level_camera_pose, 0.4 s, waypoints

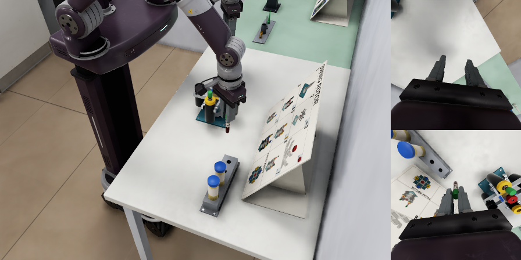R 78 735 755, 1 100 -1, -56 1 83, 16. L 114 737 1245, 0 100 0, -24 0 97, 47. Base. Camera 920, -2 73 69, 100 3 0
R520684439501600499444501583016 L529684561500600500476500597047 B500500500

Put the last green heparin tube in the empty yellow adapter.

R520674477500600500444500583009
